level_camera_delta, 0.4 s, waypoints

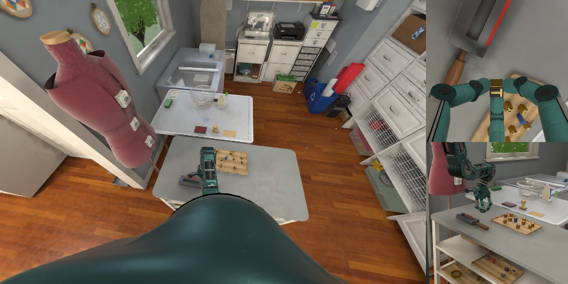R -44 845 357, -1 96 28, 20 -27 94, 14, tips 0 -18 152, 14 8 152, -10 6 152. Base. Camera 1681, 0 82 58, 100 0 0

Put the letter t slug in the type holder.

R475506484489526505486t501509496i490490493m505497497 B500500500
